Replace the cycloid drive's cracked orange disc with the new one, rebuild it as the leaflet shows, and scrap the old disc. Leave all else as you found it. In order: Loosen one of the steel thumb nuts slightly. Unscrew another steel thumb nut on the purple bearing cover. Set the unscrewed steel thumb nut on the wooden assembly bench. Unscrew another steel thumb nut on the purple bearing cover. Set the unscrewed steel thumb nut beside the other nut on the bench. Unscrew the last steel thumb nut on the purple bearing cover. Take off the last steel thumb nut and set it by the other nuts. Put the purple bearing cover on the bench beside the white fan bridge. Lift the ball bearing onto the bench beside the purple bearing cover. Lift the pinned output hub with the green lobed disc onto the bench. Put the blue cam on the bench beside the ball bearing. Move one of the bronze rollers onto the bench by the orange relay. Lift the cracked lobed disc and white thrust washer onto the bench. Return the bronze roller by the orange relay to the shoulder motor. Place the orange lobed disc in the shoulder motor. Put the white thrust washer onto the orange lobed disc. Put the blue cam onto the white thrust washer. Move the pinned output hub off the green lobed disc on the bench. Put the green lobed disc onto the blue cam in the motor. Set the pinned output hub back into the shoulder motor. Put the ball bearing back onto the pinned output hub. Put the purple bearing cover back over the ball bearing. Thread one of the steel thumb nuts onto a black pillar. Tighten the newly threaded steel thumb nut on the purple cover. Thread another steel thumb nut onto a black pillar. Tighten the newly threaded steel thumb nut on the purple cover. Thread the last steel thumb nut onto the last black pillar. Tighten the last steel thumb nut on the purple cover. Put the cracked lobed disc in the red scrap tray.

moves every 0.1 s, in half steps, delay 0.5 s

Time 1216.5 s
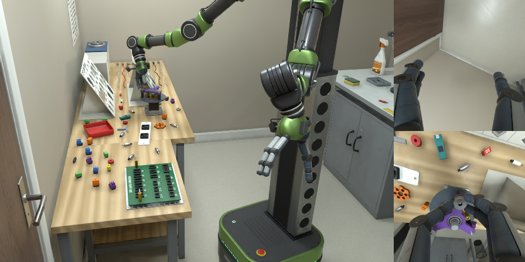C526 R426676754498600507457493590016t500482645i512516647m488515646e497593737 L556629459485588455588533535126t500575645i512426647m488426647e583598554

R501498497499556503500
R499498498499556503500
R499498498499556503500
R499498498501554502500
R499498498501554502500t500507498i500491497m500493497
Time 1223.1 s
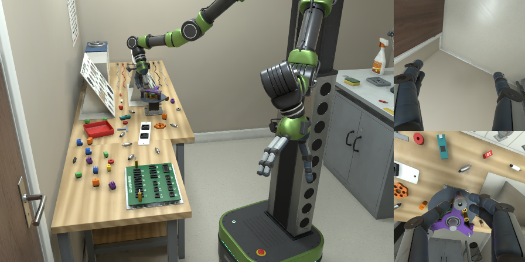C526 R426676754496600506442493581034t500474645i512525647m488525647e497593736 L556629459485588455588533535126t500575645i512426647m488426647e583598554

R503498501500406500500
R503498501502406499500
R503498501502406499500
R501498502500406500500
R504498502500406500500
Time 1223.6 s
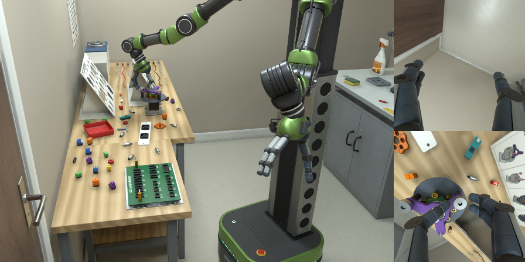C526 R426676755493600501403493521034t500474645i512525647m488525647e490587734 L556629459485588455588533535126t500575645i512426647m488426647e583598554

R504498502500404500500
R501498502501404502500
R501498502501406502500
R501498502501406502500
R500498500502406499500
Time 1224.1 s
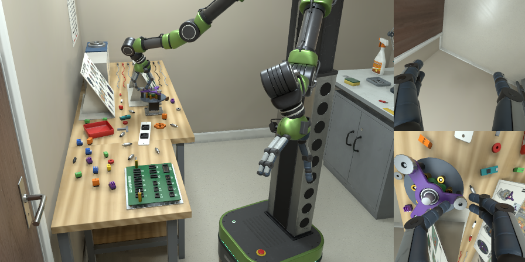C526 R426676755494600496413493450034t500474645i512525647m488525647e494593729 L556629459485588455588533535126t500575645i512426647m488426647e583598554

R498498501500406500500
R498498501501406502500
R500500500501406502500
R500500500501406502500
R500500500500410500500
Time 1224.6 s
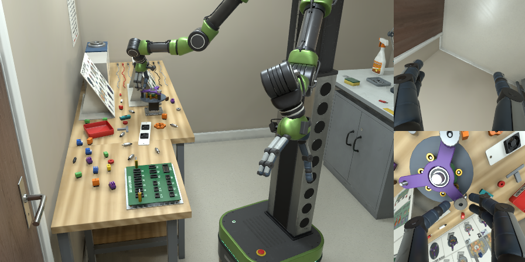C526 R426675755498600493470493405034t500474645i512525647m488525647e504603725 L556629459485588455588533535126t500575645i512426647m488426647e583598554

R501500502498414501500
R501498502499426503500
R503500501499438503500
R501498502501456502500
R503500501500470500500
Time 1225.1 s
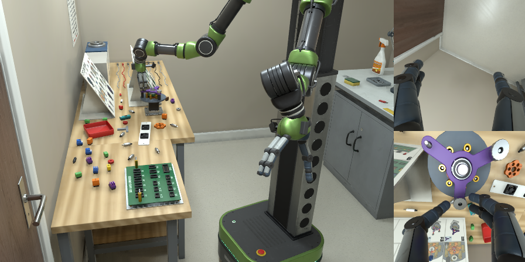C526 R425675755503600494541493409034t500474645i512525647m488525647e514610723 L556629459485588455588533535126t500575645i512426647m488426647e583598554

R501500502500484500500
hold
hold
R503498501
hold
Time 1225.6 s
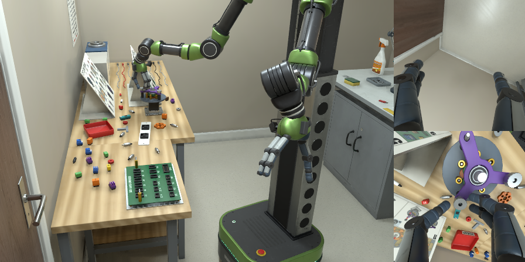C526 R425675755505600496580493440034t500474645i512525647m488525647e519613723 L556629459485588455588533535126t500575645i512426647m488426647e583598554

hold
Rt500504500i500495500m500496500
Rm500495500
Rt500504500i500495500m500495500
Rt500504500i500495500m500495500
Rt500504500i500495500m500495500
Rt500504500i500495500m500495500
Rt500499500i500494500m500495500
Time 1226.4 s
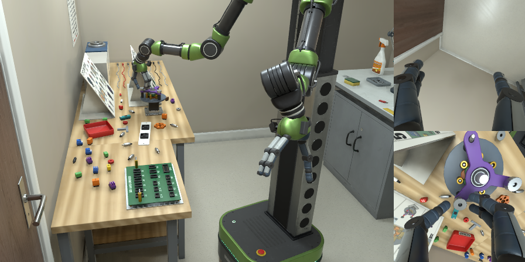C526 R425675755506600496583493444033t500475645i512525647m488525647e520613724 L556629459485588455588533535126t500575645i512426647m488426647e583598554

Rt500501499i500498499m500498499
Rt500506498i500496498m500496498
Rt500511496i500494497m500494497
Rt500512496i500493497m500492497
hold
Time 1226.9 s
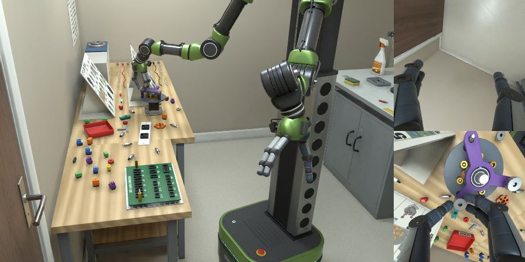C526 R425675754506600496583493444020t500480646i512516647m488517647e520613724 L556629459485588455588533535126t500575645i512426647m488426647e583598554

Rt500509497
Ri500492497
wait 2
R501498502500506500500
R503496501500514500500
R503496501500526500500
R503496501500538500500
R502498503500548500500
R502498503500552500500
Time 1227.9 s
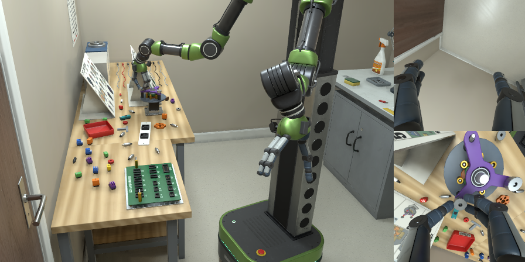C526 R425676755506600496582493444017t500482645i512516646m488516646e520613724 L556629459485588455588533535126t500575645i512426647m488426647e583598554

R502496503500554500500
R502496503500554500500
R502498503500554500500
R502498503500554500500
R502496503500554500500
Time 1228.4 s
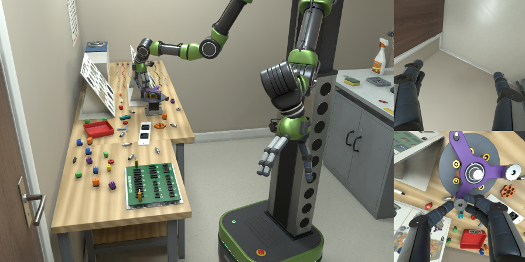C526 R425676755504600495565493425017t500482645i512516646m488517646e518612723 L556629459485588455588533535126t500575645i512426647m488426647e583598554

R504496502500556500500
R504498502500556500500
R504498502502554499500t500507498i500494498m500493498
R504498502502554499500t500506498m500494498
R504498502500554500500t500507498m500493498
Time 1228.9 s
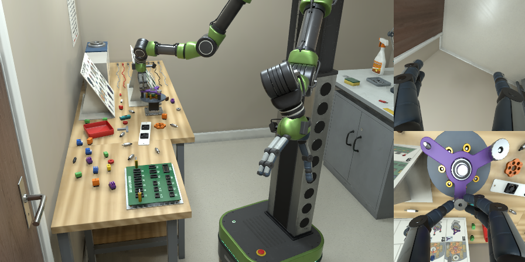C526 R425676755502600493529493405017t500482645i512516646m488517646e514610723 L556629459485588455588533535126t500575645i512426647m488426647e583598554

R504498502500554500500t500508497i500493498m500492497
R504498502499554498500t500509497i500492497m500491497
R504498502499554498500
R503498501499556498500
R503498501500556500500
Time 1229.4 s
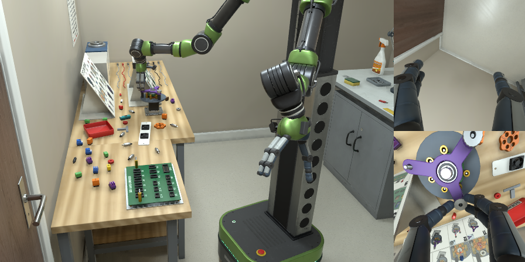C526 R426676755499600494486494401017t500482645i512516646m488517646e509606723 L556629459485588455588533535126t500575645i512426647m488426647e583598554

R503498501500554500500
R504498502500554500500
R504498502498554501500
R504498502498554501500
R506498501497554499500
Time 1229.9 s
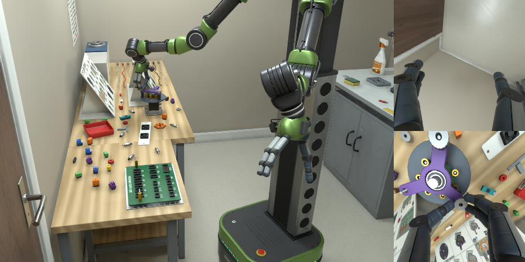C526 R426676755496600494450493413017t500483645i512516646m488517646e502602725 L556629459485588455588533535126t500575645i512426647m488426647e583598554

R506498501499556498500
R504498499499556498500
R504498499500556500500
R504498499498554501500
R504496499498554501500
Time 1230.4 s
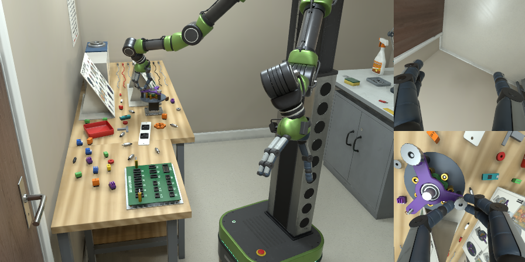C526 R426676755494600497417493445017t500483645i512516646m488517646e497596727 L556629459485588455588533535126t500575645i512426647m488426647e583598554

R504496499498554501500
R504498499498556501500
R504498499497556499500
R504498499497554499500
R504498499498554501500
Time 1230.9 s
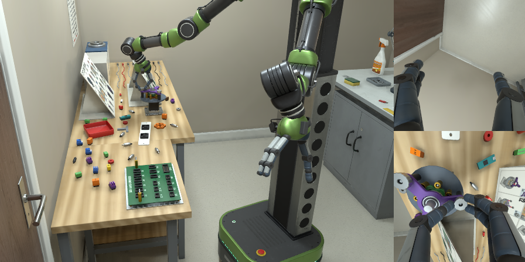C526 R426676754493600500401493485017t500483645i512516646m488517646e492591730 L556629459485588455588533535126t500575645i512426647m488426647e583598554

R504498499498554501500
R504498499498556501500
R503498501498556501500
R503498501498556501500
R503498501498556501500
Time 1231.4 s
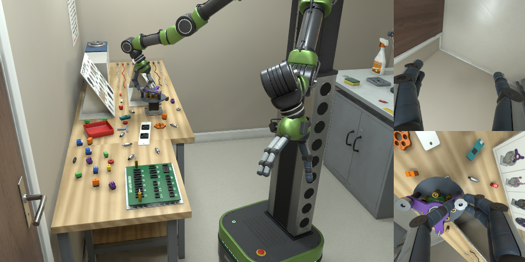C526 R426676754494600502404494527017t500483645i512516646m488517646e490587734 L556629459485588455588533535126t500575645i512426647m488426647e583598554

R503498501498556501500
R502498499500554500500
R502498499498554501500
R503498501499554503500
R503498501499556503500
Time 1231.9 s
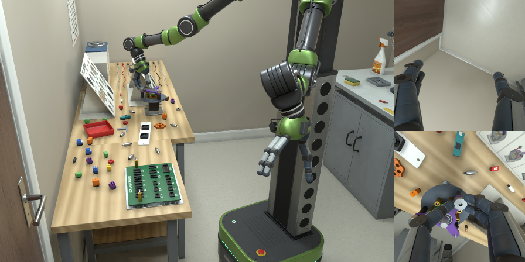C526 R426676754495600505424493564017t500483645i512516646m488516646e492589736 L556629459485588455588533535126t500575645i512426647m488426647e583598554

R503498501499556503500
R502498499498556501500
R502498499498556501500
R502498499498556501500
R502498499501556502500
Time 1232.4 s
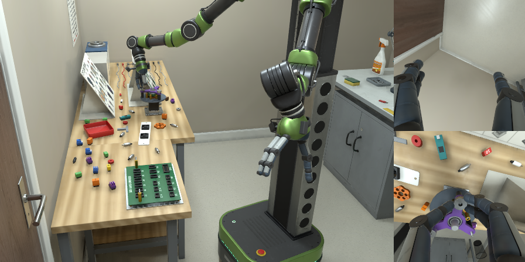C526 R426676754498600506457493590017t500483645i512516646m488516646e497593737 L556629459485588455588533535126t500575645i512426647m488426647e583598554

R502498499501554502500
R503498501501554502500
R503498501499556503500
R501498502499556503500
R501498502499556503500
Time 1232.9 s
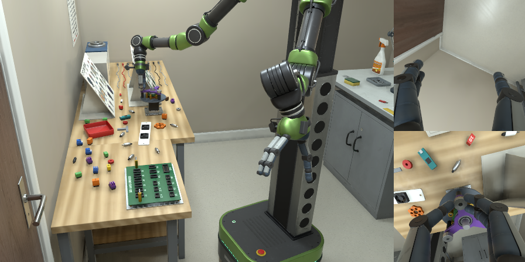C526 R426676754501600507498493600017t500483645i512516646m488516646e503599736 L556629459485588455588533535126t500575645i512426647m488426647e583598554

R501498502499554503500
R501498502501554502500
R501498502501556502500
R501498502501556502500
R501498502499556503500
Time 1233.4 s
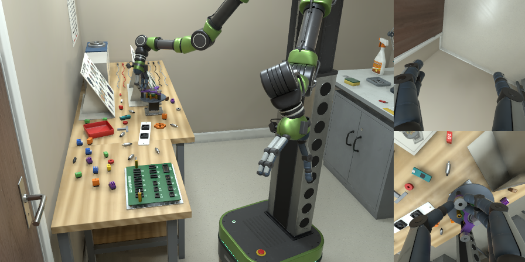C526 R425676754504600506540493592017t500482645i512516646m488516646e509604734 L556629459485588455588533535126t500575645i512426647m488426647e583598554

R500496500499554503500
R500498500501554502500
R501498502501554502500t500507497i500494498m500493497
R501498502500556500500t500508497i500493498
R501498502500554500500t500507498i500494498
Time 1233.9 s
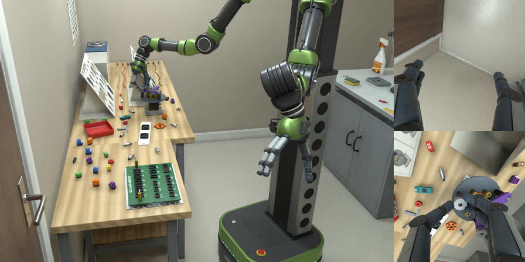C526 R425676754506600504574493567017t500482645i512516646m488516646e514608731 L556629459485588455588533535126t500575645i512426647m488426647e583598554

R501498502500552500500t500506499i500495499m500495498
R501498502501548502500t500507498m500494498
R501498502501538502500t500506498m500494498
R501498502501526502500
R500498500500514500500
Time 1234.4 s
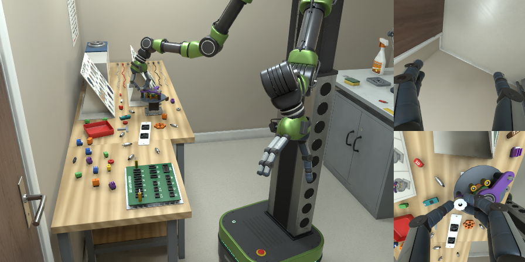C526 R425676754507600501595493530017t500482645i512516646m488516646e518611728 L556629459485588455588533535126t500575645i512426647m488426647e583598554

hold
hold
hold
Rt500505498i500495498m500495498
Rt500502499i500498499m500498499
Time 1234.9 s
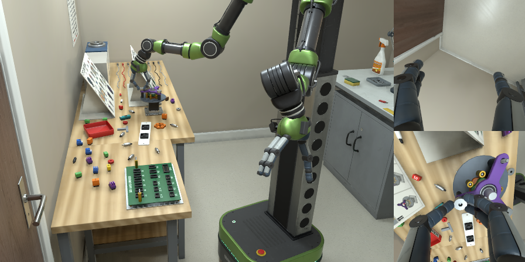C526 R425676754506600500600494500017t500482645i512516647m488516646e520613726 L556629459485588455588533535126t500575645i512426647m488426647e583598554

Rt500499500i500501500m500501500
R503498501t500498500i500502500m500502500
Rt500496500i500503500m500503500
Rt500495500i500504500m500504500
Rt500495501i500507500m500506500
Rt500496501
Ri500503500
hold
Rt500499500
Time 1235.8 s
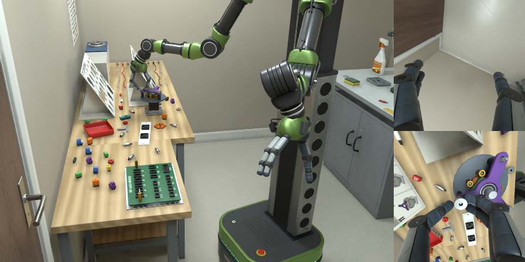C526 R425675754507600500600493499022t500480645i512519647m488519646e520613726 L556629459485588455588533535126t500575645i512426647m488426647e583598554

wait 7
R501498502500494500500
R501498502500484500500
R503498501500468500500
R502500499500454500500
R502500499500438500500
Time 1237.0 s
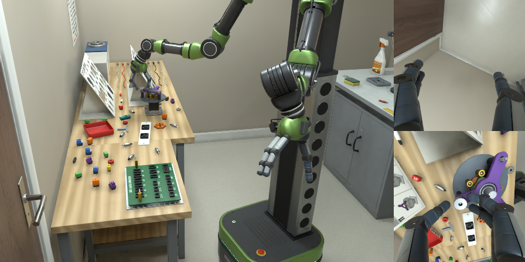C526 R425675754507600500600493499034t500474646i512525647m488525647e520613726 L556629459485588455588533535126t500575645i512426647m488426647e583598554

R502500499500426500500
R503498501498416501500
R503498501498410501500
R504498499498406501500
R504498499500406500500
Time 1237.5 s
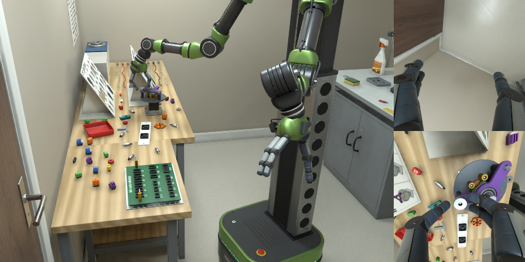C526 R425676754507600501598493520034t500474646i512525647m488525647e520612727 L556629459485588455588533535126t500575645i512426647m488426647e583598554

R504498499500406500500
R503498501499406498500
R503498501499406498500
R503498501499406498500
R506500501500406500500
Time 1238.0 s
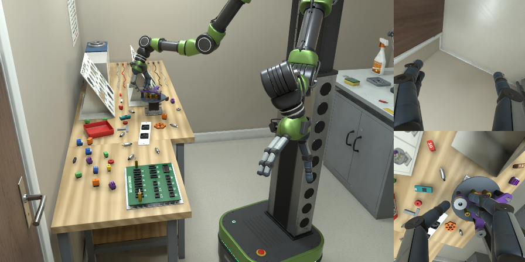C526 R425676754504600505564493577034t500474646i512525647m488525647e514609731 L556629459485588455588533535126t500575645i512426647m488426647e583598554

R506498501500406500500
R506498501499406498500
R503496501499406498500
R504498502499406498500
R504498502500406500500
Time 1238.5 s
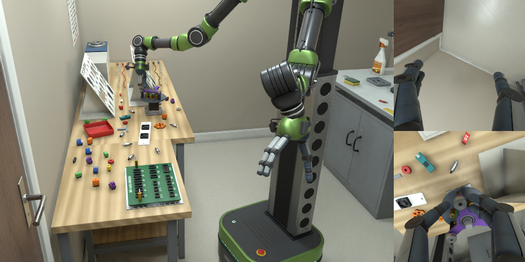C526 R426676754500600507496493600034t500474646i512525647m488525647e504601735 L556629459485588455588533535126t500575645i512426647m488426647e583598554

R504498502500406500500
R504496502500406500500
R504496502500406500500
R504496502500406500500
R505498504502406499500
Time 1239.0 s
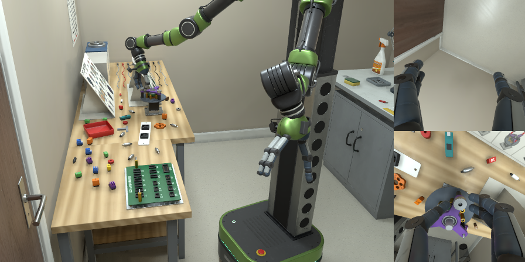C526 R426676754495600505430493571034t500474646i512525647m488525647e494591737 L556629459485588455588533535126t500575645i512426647m488426647e583598554

R502498503502406499500
R502500503500406500500
R501500502500406500500
R503500501500406500500
R501500502501404502500
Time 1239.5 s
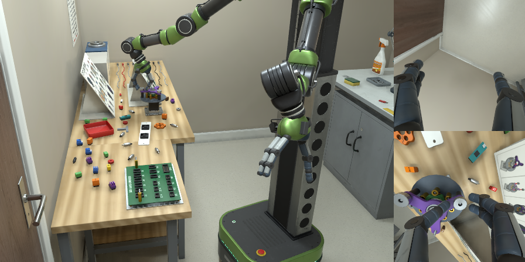C526 R426676754493600500400493506034t500474646i512525647m488525647e490587733 L556629459485588455588533535126t500575645i512426647m488426647e583598554

R501500502501404502500
R499500503501406502500
R500500500501406502500
R500500500500406500500
R500498500500406500500
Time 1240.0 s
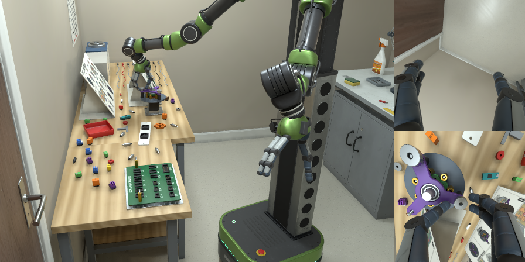C526 R426676755495600495422493438034t500474646i512525647m488525647e495595728 L556629459485588455588533535126t500575645i512426647m488426647e583598554

R498498501501406502500
R500498500501406502500
R501500502501406502500
R501500502501410502500
R501500502501414502500
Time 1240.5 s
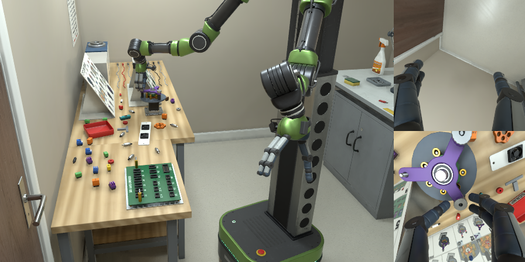C526 R425676755499600493484493402034t500474646i512525647m488525647e506604724 L556629459485588455588533535126t500575645i512426647m488426647e583598554

R500498500498426501500
R502500499498438501500
R500498500498456501500
R503500501501470502500
R501498502501484502500
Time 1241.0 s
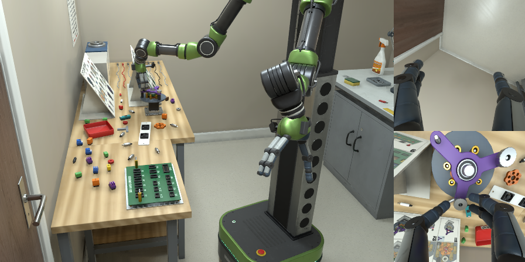C526 R425676755504600494553493416034t500474646i512525647m488525647e515611723 L556629459485588455588533535126t500575645i512426647m488426647e583598554

R503500501500492500500
hold
hold
hold
Rt500505500i500494500m500495500
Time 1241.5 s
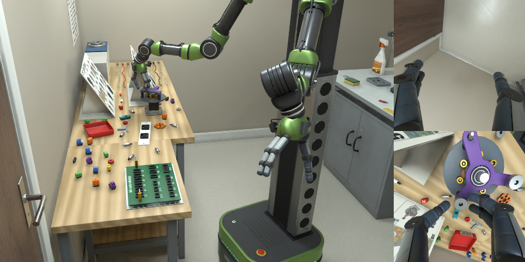C526 R425676754505600496582493443034t500474646i512525647m488525647e519612724 L556629459485588455588533535126t500575645i512426647m488426647e583598554

hold
Rt500505500i500494500m500495500
Rt500505500i500494500m500495500
Rt500505500i500494500m500495500
Rt500505500i500499500m500495500
Rt500501500i500499499m500495500
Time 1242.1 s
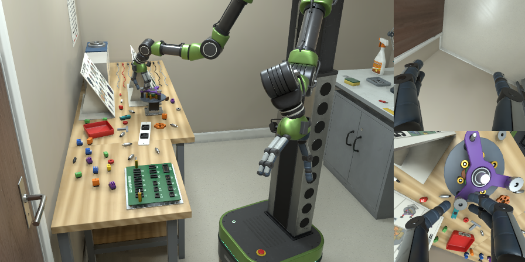C526 R425676754506600496583493445030t500476646i512523647m488523647e520613724 L556629459485588455588533535126t500575645i512426647m488426647e583598554

Rt500504498i500495498m500498499
Rt500508497i500491497m500496498
Rt500509497m500495498
hold
Rt500508497
Ri500491497m500494498
hold
Rt500508497
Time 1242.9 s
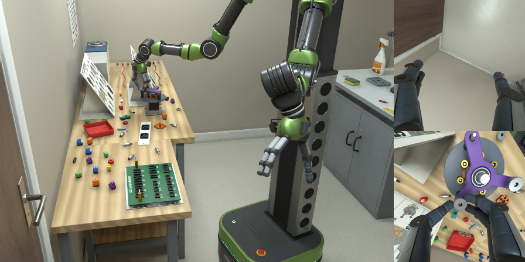C526 R425676754506600496583493444018t500482646i512517647m488517646e520613724 L556629459485588455588533535126t500575645i512426647m488426647e583598554

Rt500509497
R501498502500504500500
R501498502500510500500
R501498502500520500500m500493497
R501498502500532500500i500490497
R502498503500544500500t500510496
R502498503500550500500
R502498503500554500500i500490497m500492498
R504498502500554500500
R504498502500554500500m500492497
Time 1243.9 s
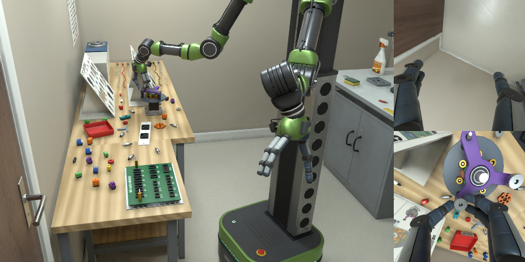C526 R425676755505600496578493438017t500483645i512517647m488516646e519612724 L556629459485588455588533535126t500575645i512426647m488426647e583598554

R504498502500554500500
R504498502500554500500
R504498502502554499500
R504498502502554499500
R504498502500556500500
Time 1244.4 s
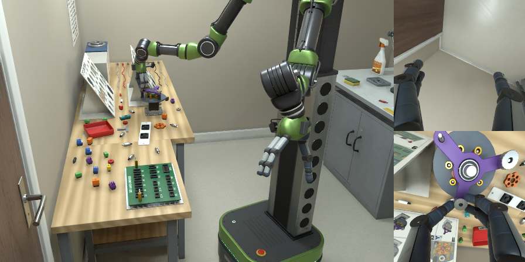C526 R425676755503600494548493413017t500483645i512517647m488516646e516611723 L556629459485588455588533535126t500575645i512426647m488426647e583598554

R504498502500556500500
R504496502500554500500
R504496502500554500500
R504496502500554500500
R504496502500554500500
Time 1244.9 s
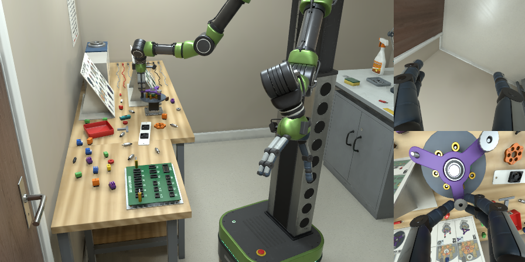C526 R425676755500600493508493401017t500483645i512517647m488516646e511608723 L556629459485588455588533535126t500575645i512426647m488426647e583598554

R503496501499554498500
R503496501499554498500
R503498501500554500500
R503498501500554500500
R504498499500554500500
